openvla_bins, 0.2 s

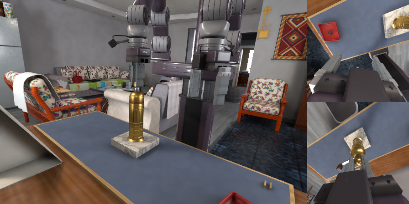R -60 -71 583, -4 97 25, 56 23 -80, 24. L 148 -16 451, -5 97 25, -37 -25 90, 94. Base. Camera 344, 5 -97 -25

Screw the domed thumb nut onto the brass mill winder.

128 129 128 124 207 148 48 128 128 128 128 128 128 254 128 128 128
